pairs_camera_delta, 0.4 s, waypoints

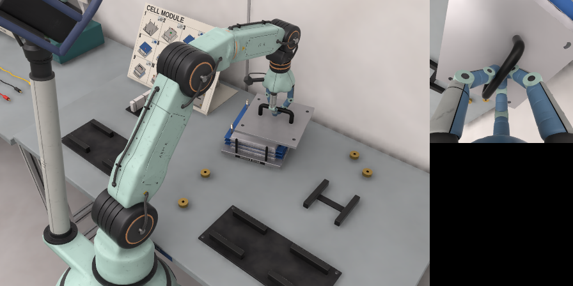R 188 -101 1363, 3 75 66, 42 -61 67, 0, tips 0 -10 146, 4 3 146, -6 4 146. Base. Camera 991, -2 -75 -66

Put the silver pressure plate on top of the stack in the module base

position x=-32 y=-29 z=+41 rotation rx=+0.0 ry=-0.7 rz=-0.7 grip=+28 thumb thumb_x=+0 thumb_y=+23 thumb_z=-15 index index_x=-28 index_y=-17 index_z=-26 middle middle_x=+27 middle_y=-16 middle_z=-24 | base forward=+0 left=+0 turn_left=+0.0
